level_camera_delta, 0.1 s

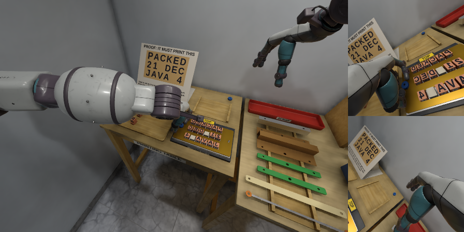R 343 240 460, 0 100 0, -5 0 100, 119, tips 21 -14 152, 30 130 154, 6 130 154. L 29 463 389, 0 100 0, -25 0 -97, 8, tips 11 -37 133, 39 -76 135, 8 -55 90. Base. Head -3 46. Camera 493, 0 72 70, 100 0 0

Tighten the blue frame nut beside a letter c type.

R500500500t500500500i500500500m500500500 L500500500500500500505t507502500i493497500m500500499 B500500500
